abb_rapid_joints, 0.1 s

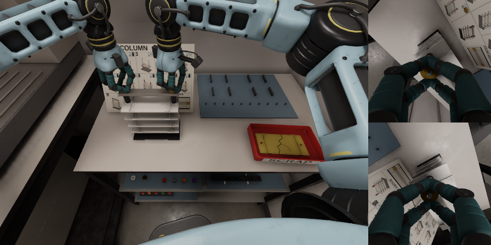R joints 108 23 -97 82 -74 92 100, 508 -74 249, 0 0 -100, -75 66 0, 0, tips 19 -3 130, 19 3 130, -19 4 130, -19 -2 129. L joints 105 19 -95 69 -76 95 -2, 548 85 250, -1 0 -100, 62 -79 0, 0, tips 20 1 129, 19 -5 130, -19 -2 128, -19 4 130. Torso joints 764. Base. Camera 126 -18 575, 58 -14 -80, -24 -97 0
T_ROB_R: MoveAbsJ [108.2,23.0,-97.2,82.0,-73.7,92.3,99.8], vmax, fine, tool0;
T_ROB_R: g_MoveTo 0.0;
T_ROB_R: Set_thumb [19.3,-3.4,129.9];
T_ROB_R: Set_index [18.6,3.4,130.0];
T_ROB_R: Set_middle [-18.6,3.9,129.9];
T_ROB_R: Set_ring [-18.6,-1.8,129.2];
T_ROB_L: MoveAbsJ [105.2,19.0,-95.3,69.0,-76.3,94.9,-1.9], vmax, fine, tool0;
T_ROB_L: g_MoveTo 0.0;
T_ROB_L: Set_thumb [19.5,1.5,128.6];
T_ROB_L: Set_index [18.6,-4.6,130.1];
T_ROB_L: Set_middle [-18.6,-2.4,128.2];
T_ROB_L: Set_ring [-18.6,3.7,130.0];
Set_torso [763.5];
Set_base [0.0,0.0,0.0];

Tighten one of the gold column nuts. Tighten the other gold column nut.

T_ROB_R: MoveAbsJ [110.1,22.9,-99.7,82.1,-71.7,91.0,136.4], vmax, fine, tool0;
T_ROB_R: Set_thumb [18.2,6.5,124.6];
T_ROB_R: Set_index [18.6,-12.6,121.1];
T_ROB_R: Set_middle [-18.6,-11.3,121.2];
T_ROB_R: Set_ring [-18.6,11.5,121.5];
T_ROB_L: MoveAbsJ [104.0,19.4,-93.3,69.5,-78.2,95.7,-35.0], vmax, fine, tool0;
T_ROB_L: Set_thumb [18.9,-4.9,124.9];
T_ROB_L: Set_index [18.6,10.6,121.5];
T_ROB_L: Set_middle [-18.6,10.0,121.3];
T_ROB_L: Set_ring [-18.6,-11.9,121.1];
